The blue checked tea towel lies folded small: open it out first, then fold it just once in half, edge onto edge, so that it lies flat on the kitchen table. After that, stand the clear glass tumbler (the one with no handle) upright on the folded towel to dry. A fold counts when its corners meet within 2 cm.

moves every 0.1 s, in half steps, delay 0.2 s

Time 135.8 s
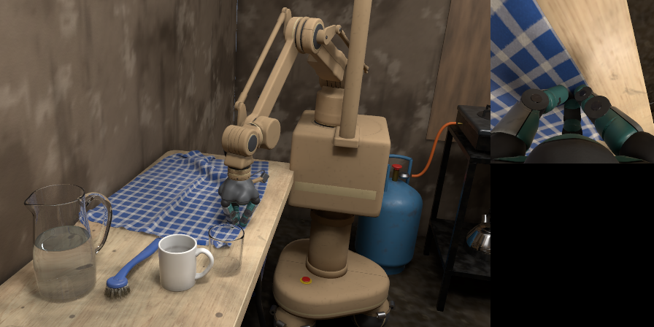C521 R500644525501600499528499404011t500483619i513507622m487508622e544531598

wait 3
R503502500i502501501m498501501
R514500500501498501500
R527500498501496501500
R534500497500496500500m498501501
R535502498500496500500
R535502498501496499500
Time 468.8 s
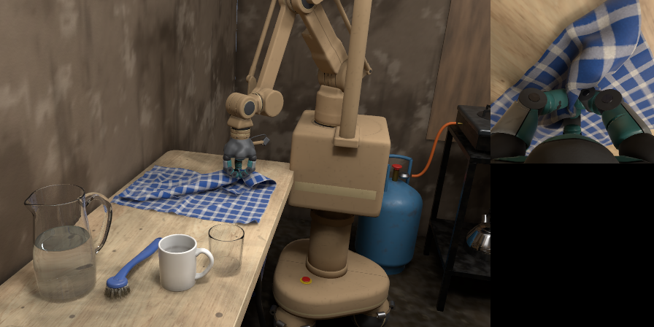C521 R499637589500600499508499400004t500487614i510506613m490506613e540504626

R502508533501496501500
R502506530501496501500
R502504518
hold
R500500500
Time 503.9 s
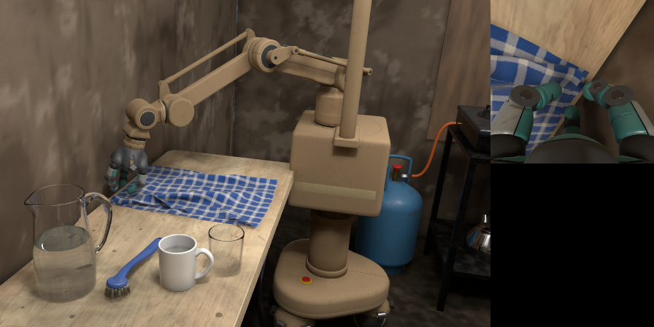C521 R418634557475597496406477524032t500474620i523513620m477513620e515545618

R520472511501496487500
R510484507501496493500
hold
R501500501
hold
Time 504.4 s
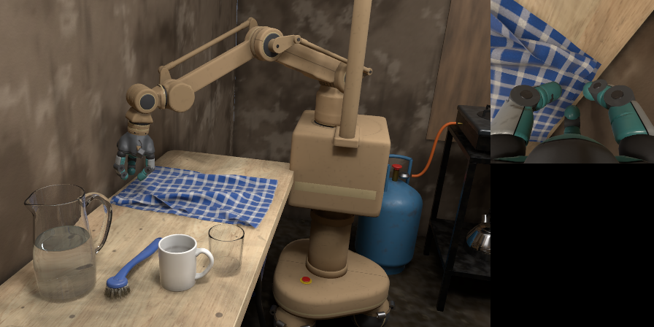C521 R423627559485599495403486519032t500474620i523513620m477513620e515540619

R506498503t500499500i501500500m499501500
R524494521499494499500t500495500i504502500m496502500
R549490539497486497500t500492500i507504500m493504500
R569486556497480497500t500490500i509505500m491505500
R579486562499478496500t500489500i510506500m489506500
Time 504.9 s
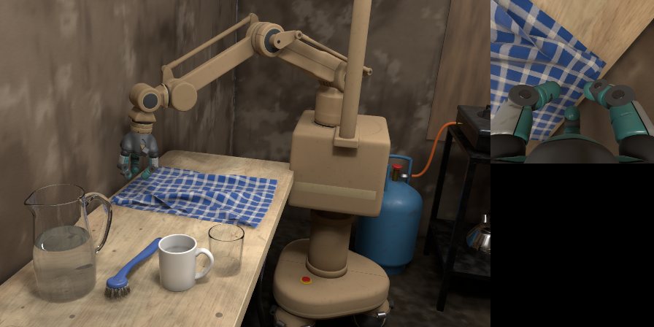C521 R428627563486599494402487514038t500470620i525515620m475515620e517532622

R582486565499476496500t500488500i511506500m489506500
R582488565497476494500t500488500i511507500m488507500
R582496565497476494500t500488500i512507500m488507500
R583506564496476496500t500488500i512507500m488507500
R583514561496476496500t500488500i511507500m489506500
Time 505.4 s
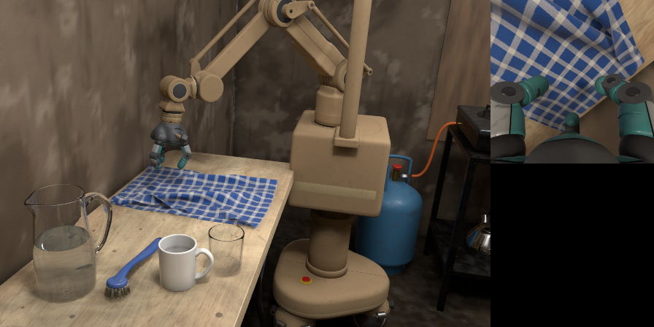C521 R449624579490599489401489494071t500453620i540523620m460523620e526512631

R582518560497476497500t500488500i511506500m489506500
R577524555497476497500t500488499i511506499m489506499
R569530550497478497500t500488499i511506499m489506499
R546540533499486496500t500488499i511507499m489507499
R521548515t500489500i511506500m489506500
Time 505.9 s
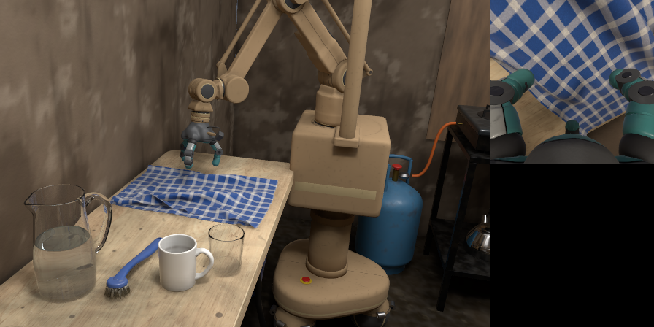C521 R469630594494598483404490473106t500436620i555532620m445532620e531504637

R507552504
R501544501
R500526500
hold
hold
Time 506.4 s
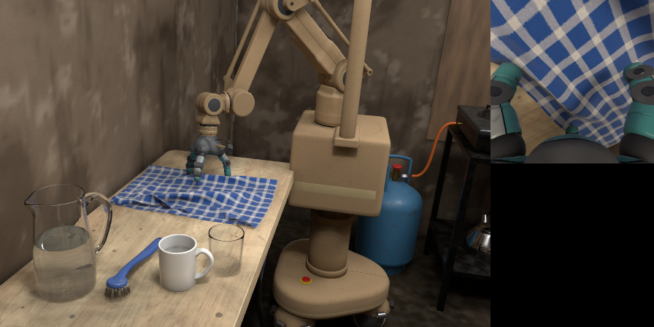C521 R472641596496598483405491471131t500425620i566538620m434538620e526511634

hold
R500502500
R500504500
R500504500
R500504500
R501506501
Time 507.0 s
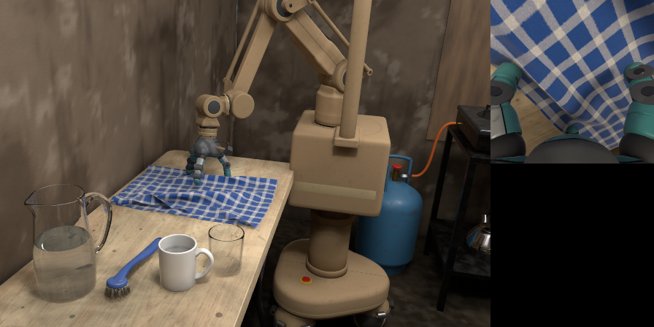C521 R472642596496599483405492471131t500425620i566538620m434538620e525511634

R501506501
R500506500
R500506500
R500506500
R500504500
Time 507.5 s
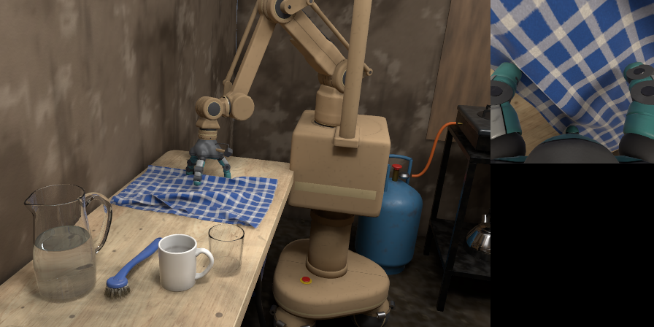C521 R472643596496599483405492471131t500425620i566538620m434538620e524513634

R500500500
hold
hold
Rm501499500
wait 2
R503500503
R507500513
R512502520
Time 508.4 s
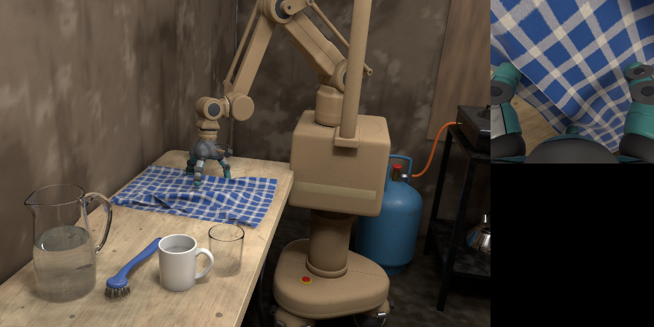C521 R472643596496599483405492471131t500425620i566538620m435538619e524513634

R514502522
R514504522
R514504522
R514504522
R514504522m501499501
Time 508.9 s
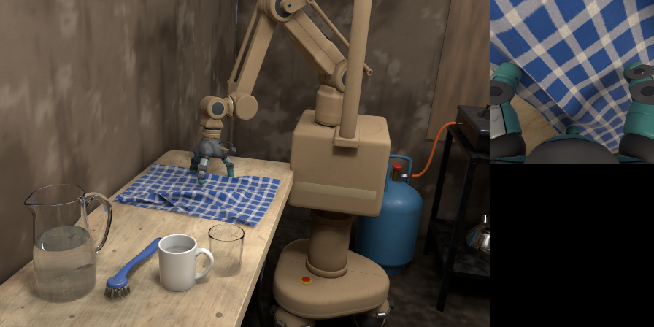C521 R475644602496599483405491471131t500425620i566538620m434538619e525511636

R513506524499498501500
R513506524
R513506521
Rm502499501
hold
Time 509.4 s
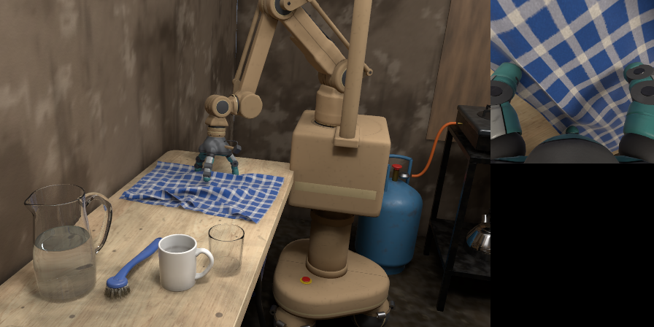C521 R479644607496599483405491470131t500425620i566538620m434538619e525510638

hold
Rm503498501
R500500500t500502500i498499500
R499480501t500506500i495497500m506497500
R492462500500500500500t500509500i492496500m508495500
R473456499504500499500t500511500i491495500m509495500
R452462498511502497500t500511500i490494500m510495500
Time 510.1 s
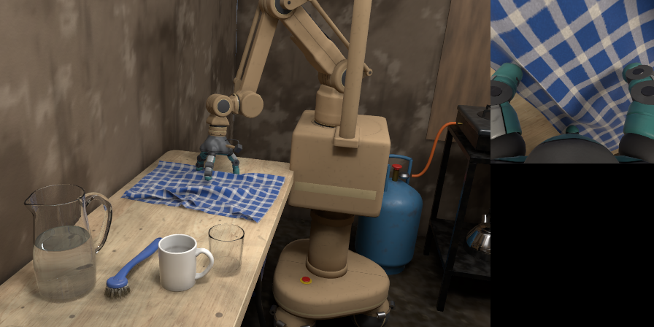C521 R479642608496599483405491470126t500427620i564537620m436537620e526508639

R432470498517502497500t500511500i490494500m510494500
R424476498520500497500t500501500i498499500m502499500
R435482498517500497500t500510499i487493499m513493499
R453488499510500498500t500501500i499500500m501499500
R477492500506500500500t500503500i497498500m503498500
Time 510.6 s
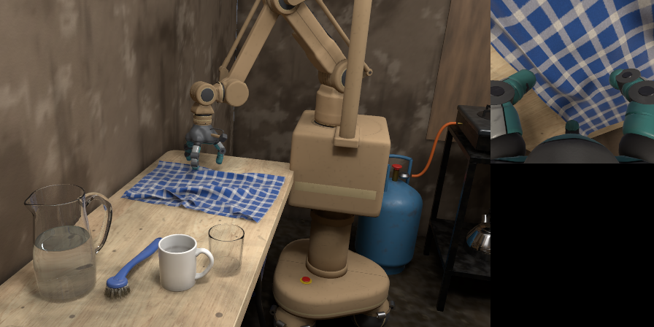C521 R464633607500600496405498470098t500441620i552530620m448530620e526507640

hold
hold
R484504482496510501500
R465508461493518502500t500504500i497498500m503498500
R452510446490524502500t500507500i494496500m507496500
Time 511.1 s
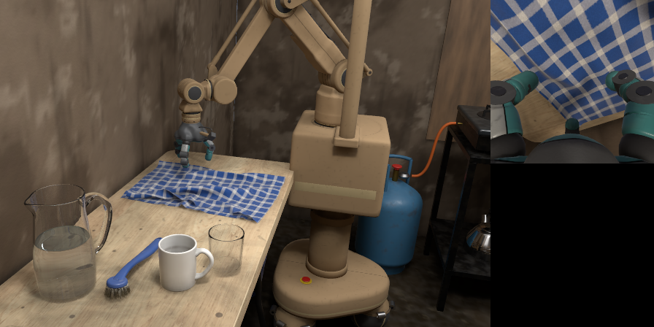C521 R460631607500600500405500470090t500444620i548528620m452528620e526508639

R448510441489526503500t500510500i491495500m509495500
R445510439489528503500t500511500i490494500m510494500
R445510439489528503500t500512500i489494500m511494500
R444510437489530503500t500512500i489494500m511494500
R445510439489530503500t500512500i489494500m511494500
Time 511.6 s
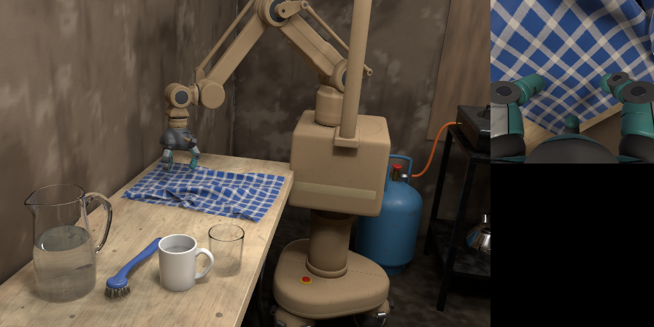C521 R448634594498600492400497491073t500453620i541523620m460523620e520516635

R445510439487528504500t500512500i489494500m511494500
R447510440487528504500t500512499i489493499m511494499
R454512447490524504500t500512499i488493499m512493500
R464514454492518503500i489493502m511493502
R474518464496510501500t500505500i495497500m506497501
